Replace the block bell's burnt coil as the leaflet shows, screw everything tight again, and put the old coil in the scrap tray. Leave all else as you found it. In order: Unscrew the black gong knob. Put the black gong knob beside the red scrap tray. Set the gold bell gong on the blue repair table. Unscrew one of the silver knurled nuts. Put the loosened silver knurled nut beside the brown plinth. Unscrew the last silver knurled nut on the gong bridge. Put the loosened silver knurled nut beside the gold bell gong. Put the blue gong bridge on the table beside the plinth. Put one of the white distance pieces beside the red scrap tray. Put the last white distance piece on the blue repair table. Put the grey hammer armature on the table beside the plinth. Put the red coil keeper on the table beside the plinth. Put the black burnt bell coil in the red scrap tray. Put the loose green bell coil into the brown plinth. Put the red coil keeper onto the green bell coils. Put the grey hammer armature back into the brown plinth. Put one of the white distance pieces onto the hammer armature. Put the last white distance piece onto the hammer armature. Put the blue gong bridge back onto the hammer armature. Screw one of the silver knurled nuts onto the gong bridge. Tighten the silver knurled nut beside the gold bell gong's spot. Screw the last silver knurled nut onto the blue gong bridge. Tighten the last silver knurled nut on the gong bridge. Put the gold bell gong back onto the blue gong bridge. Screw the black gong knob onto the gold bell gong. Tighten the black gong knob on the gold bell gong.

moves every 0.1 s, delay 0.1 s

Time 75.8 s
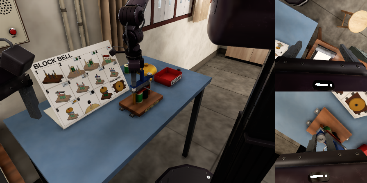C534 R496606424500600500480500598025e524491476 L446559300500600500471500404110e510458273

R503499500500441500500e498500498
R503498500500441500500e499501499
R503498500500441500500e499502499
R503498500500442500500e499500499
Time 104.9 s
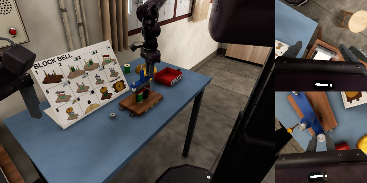C534 R515606446501600501444500583024e551499498 L446559300500600500471500404110e509456273

R500499500499441501500e493489496
R500500500499442500500
R500500500500441500500
R500500499500441500500
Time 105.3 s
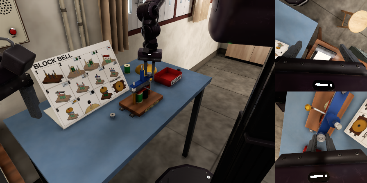C534 R515606446500600500400500508024e548495497 L446559300500600500471500404110e509456273

R501500500500445500514
R501500500500462500512
R501500500500480500500
R502500500500492500500
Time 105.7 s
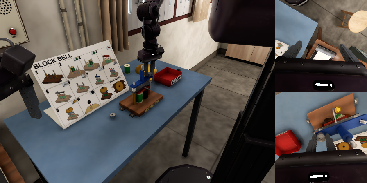C534 R514606446500600500417500444032e546492496 L446559300500600500471500404110e509456273

hold
hold
hold
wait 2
R500500500500523500500e499502501
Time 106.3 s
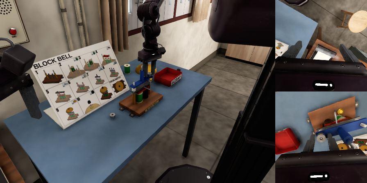C534 R515606446500600500420500440036e546491496 L446559300500600500471500404110e509456273

R500500500500546500500
R501499500500554500500
R502499500500555501500
R502500501500556501500e505508502
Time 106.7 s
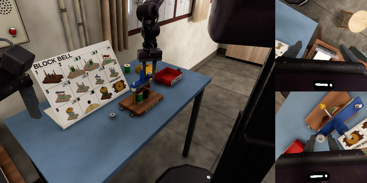C534 R514606446501600500400501491036e547494497 L446559300500600500471500404110e509457273

R501500501500555500500
R501500500500555500500
R502500500500555500500
R501499501500555501500
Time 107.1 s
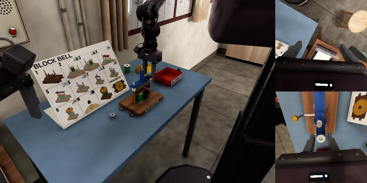C534 R515606446500600500427500569036e550498498 L446559300500600500471500404110e509457273

R501499501500555501500e504506501
R502500500500554500500
R501500499500554500500
R501500500500555500500
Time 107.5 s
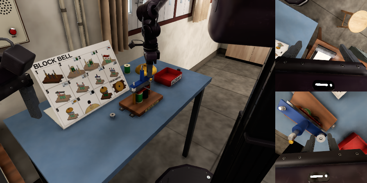C534 R515606446500600500502500600036e553501499 L446559300500600500471500404110e509457273

R501500500500555500500
R501499500500555500500e501504500
R501499501500555500500
R501499501500555500500
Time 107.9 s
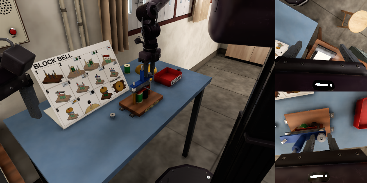C534 R515606445500600500576500565036e554505499 L446559300500600500471500404110e509457273

R501500501500555500500
R501500501500555500500
R501500500500555500500e501505499
R501500500500555500500
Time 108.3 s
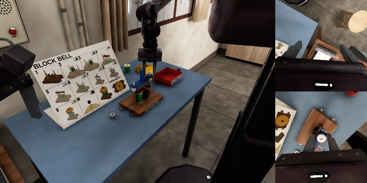C534 R514606446500600500599500487036e557508499 L446559300500600500471500404110e509457273

R501500500500555500500
R502500500500555500500
R502500500500555500480e501505499
R502500500500555500500
